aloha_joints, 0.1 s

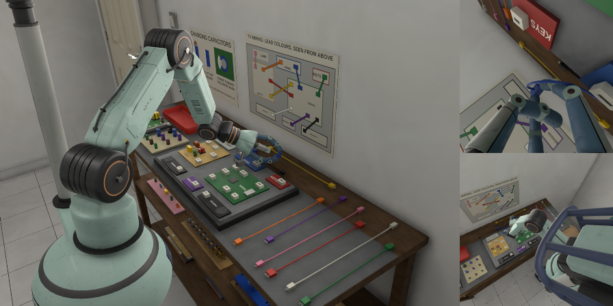R joints -30 49 105 -101 56 37, 595 120 90, 72 -51 -48, 34 85 -40, 26, tips 0 29 102, 15 6 147, -17 6 148. Torso joints 320. Base. Camera -118 -802 758, 43 76 -49, 84 -53 -8
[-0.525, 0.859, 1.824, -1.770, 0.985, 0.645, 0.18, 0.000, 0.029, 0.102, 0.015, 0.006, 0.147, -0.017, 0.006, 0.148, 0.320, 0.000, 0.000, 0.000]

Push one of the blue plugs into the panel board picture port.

[-0.525, 0.831, 1.898, -1.896, 0.970, 0.483, 0.08, 0.000, 0.028, 0.102, 0.007, 0.006, 0.144, -0.008, 0.004, 0.145, 0.320, 0.000, 0.000, 0.000]
